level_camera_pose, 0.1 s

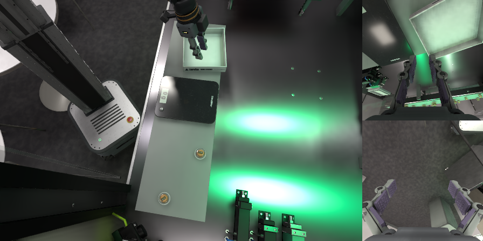R -773 542 -118, 0 100 0, 81 0 59, 106. L 45 586 458, 28 96 -7, 41 -6 91, 28. Camera 717, -3 94 33, 100 3 0
R307636221500600500581500559106 L511647365528596493541494591028

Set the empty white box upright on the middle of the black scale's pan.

R307636220500600500581500559106 L512650364537593495525495597028
